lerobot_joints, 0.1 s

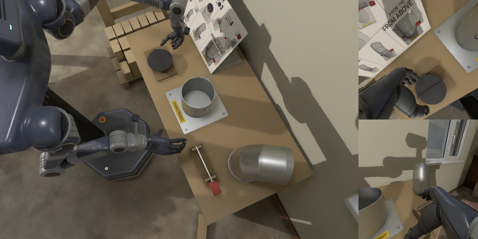R joints -15 -28 14 129 -6 -41 56, 420 -207 952, 53 36 -77, 76 -61 24, 96, tips 15 -12 123, 21 106 124, 4 106 125, -13 107 122, -28 104 102. L joints 45 77 -94 67 84 -88 36, 480 264 917, -69 -16 -70, -68 -16 71, 70, tips 15 -4 124, 21 -89 125, 4 -91 125, -12 -89 122, -27 -94 107. Torso joints 631. Base. Camera 426 -457 1967, 3 30 -95, 98 -18 -2
{"right_j1.pos": -14.8, "right_j2.pos": -27.5, "right_j3.pos": 13.8, "right_j4.pos": 128.8, "right_j5.pos": -5.7, "right_j6.pos": -40.8, "right_j7.pos": 55.9, "right_grip.pos": 100, "right_thumb_x.pos": 15.0, "right_thumb_y.pos": -12.0, "right_thumb_z.pos": 123.1, "right_index_x.pos": 21.1, "right_index_y.pos": 105.6, "right_index_z.pos": 124.2, "right_middle_x.pos": 3.9, "right_middle_y.pos": 106.2, "right_middle_z.pos": 125.3, "right_ring_x.pos": -12.5, "right_ring_y.pos": 106.7, "right_ring_z.pos": 121.6, "right_little_x.pos": -28.2, "right_little_y.pos": 104.4, "right_little_z.pos": 102.2, "left_j1.pos": 44.6, "left_j2.pos": 76.9, "left_j3.pos": -93.6, "left_j4.pos": 66.8, "left_j5.pos": 84.1, "left_j6.pos": -88.2, "left_j7.pos": 36.3, "left_grip.pos": 73, "left_thumb_x.pos": 15.3, "left_thumb_y.pos": -4.3, "left_thumb_z.pos": 124.2, "left_index_x.pos": 21.0, "left_index_y.pos": -89.1, "left_index_z.pos": 125.5, "left_middle_x.pos": 4.1, "left_middle_y.pos": -90.5, "left_middle_z.pos": 125.3, "left_ring_x.pos": -12.4, "left_ring_y.pos": -88.8, "left_ring_z.pos": 121.6, "left_little_x.pos": -27.5, "left_little_y.pos": -93.9, "left_little_z.pos": 107.5, "t1.pos": 631.4, "forward.pos": 0.0, "left.pos": 0.0, "turn_left.pos": 0.0}

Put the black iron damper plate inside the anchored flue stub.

{"right_j1.pos": -17.2, "right_j2.pos": -22.5, "right_j3.pos": 14.2, "right_j4.pos": 122.5, "right_j5.pos": -8.2, "right_j6.pos": -44.2, "right_j7.pos": 51.2, "right_grip.pos": 100, "right_thumb_x.pos": 14.9, "right_thumb_y.pos": -11.9, "right_thumb_z.pos": 123.1, "right_index_x.pos": 21.1, "right_index_y.pos": 105.6, "right_index_z.pos": 124.2, "right_middle_x.pos": 3.9, "right_middle_y.pos": 106.2, "right_middle_z.pos": 125.3, "right_ring_x.pos": -12.6, "right_ring_y.pos": 106.7, "right_ring_z.pos": 121.6, "right_little_x.pos": -28.2, "right_little_y.pos": 104.3, "right_little_z.pos": 102.2, "left_j1.pos": 41.9, "left_j2.pos": 75.2, "left_j3.pos": -94.2, "left_j4.pos": 60.7, "left_j5.pos": 83.1, "left_j6.pos": -85.7, "left_j7.pos": 33.2, "left_grip.pos": 50, "left_thumb_x.pos": 15.3, "left_thumb_y.pos": -17.7, "left_thumb_z.pos": 124.3, "left_index_x.pos": 21.0, "left_index_y.pos": -78.1, "left_index_z.pos": 125.5, "left_middle_x.pos": 4.1, "left_middle_y.pos": -78.5, "left_middle_z.pos": 125.3, "left_ring_x.pos": -12.5, "left_ring_y.pos": -77.0, "left_ring_z.pos": 121.6, "left_little_x.pos": -27.5, "left_little_y.pos": -82.2, "left_little_z.pos": 109.0, "t1.pos": 631.4, "forward.pos": 0.2, "left.pos": 0.0, "turn_left.pos": 0.0}
